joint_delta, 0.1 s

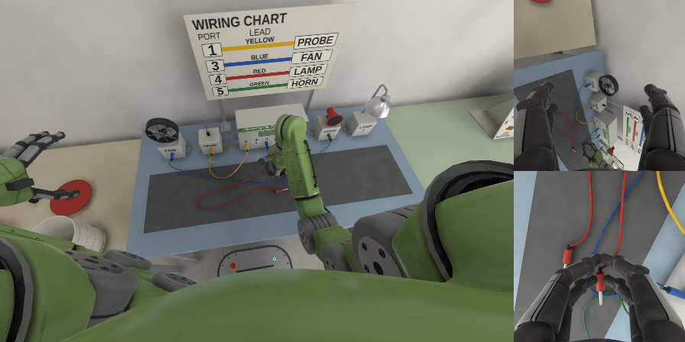R joints -5 -3 22 95 122 156 100, 441 -131 61, -5 13 -99, 93 37 0, 0, tips 18 -2 148, 18 8 148, -18 13 147, -18 -11 147. L joints 63 -20 72 93 160 157 -108, 396 439 349, 70 -11 -71, 69 -15 71, 126, tips 18 74 147, 18 -74 147, -18 -74 147, -18 74 147. Torso joints 751. Base. Head -9 63. Camera 95 -8 775, 45 -7 -89, -15 -99 0

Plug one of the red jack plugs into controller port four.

R502506527463481502404500t500510496i500486494m500490496r500510496
